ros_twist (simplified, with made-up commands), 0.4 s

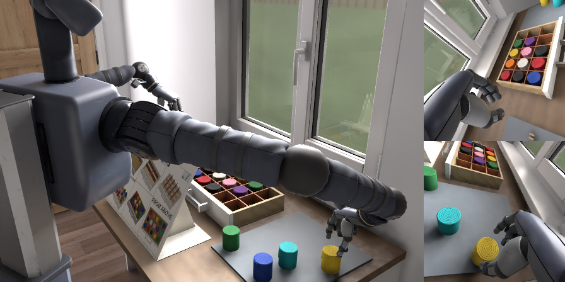R 385 -570 92, -14 21 -97, 79 61 2, 39, tips 15 10 124, 15 84 125, 6 43 74, -10 40 66, -21 39 60. L 654 158 243, 2 -9 -100, -31 95 -9, 16, tips 15 -31 125, 24 -62 125, 7 -63 125, -10 -40 66, -21 -39 60. Camera -529 -745 753, 79 48 -38, 51 -86 -2

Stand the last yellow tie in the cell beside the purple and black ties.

right_twist: {linear: {x: -0.003, y: 0.001, z: -0.043}, angular: {x: 0.00, y: 0.00, z: 0.00}}
right_gripper: {position: 0.041}
right_thumb: {thumb_x: 0.000, thumb_y: 0.000, thumb_z: 0.000}
right_index: {index_x: 0.000, index_y: 0.000, index_z: 0.000}
right_middle: {middle_x: 0.000, middle_y: 0.000, middle_z: 0.000}
right_ring: {ring_x: 0.000, ring_y: 0.000, ring_z: 0.000}
right_little: {little_x: 0.000, little_y: 0.000, little_z: 0.000}
left_twist: {linear: {x: 0.000, y: 0.000, z: 0.000}, angular: {x: 0.00, y: 0.00, z: 0.00}}
left_gripper: {position: 0.016}
left_thumb: {thumb_x: 0.000, thumb_y: 0.000, thumb_z: 0.000}
left_index: {index_x: 0.000, index_y: 0.000, index_z: 0.000}
left_middle: {middle_x: 0.000, middle_y: 0.000, middle_z: 0.000}
left_ring: {ring_x: 0.000, ring_y: 0.000, ring_z: 0.000}
left_little: {little_x: 0.000, little_y: 0.000, little_z: 0.000}
